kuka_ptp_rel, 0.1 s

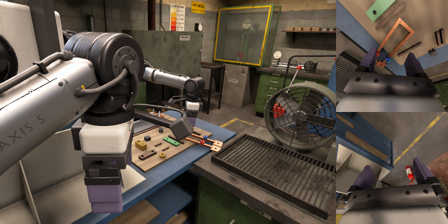R joints 38 72 -25 135 89 -110 54, 347 -357 298, 0 0 -100, 0 -100 0, 94. L joints 62 41 -71 84 70 -90 36, 571 275 115, -5 2 -100, 7 100 2, 70. Torso joints 428. Base. Camera 411 -615 510, 5 93 -37, 100 -5 3

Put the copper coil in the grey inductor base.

L: PTP_REL {A1 0.33, A2 -1.27, A3 -0.61, A4 -2.09, A5 -0.31, A6 0.29, A7 -4.12}
